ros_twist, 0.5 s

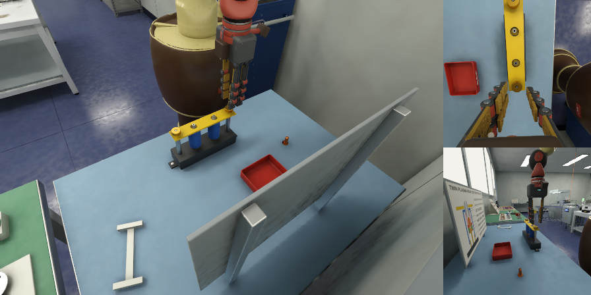R 433 -199 1000, 0 0 -100, -99 13 0, 37. Camera 785 -570 1377, -46 45 -76, 67 74 4

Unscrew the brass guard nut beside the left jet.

twist: {linear: {x: 0.000, y: -0.002, z: -0.049}, angular: {x: 0.00, y: 0.00, z: 0.00}}
gripper: {position: 0.037}
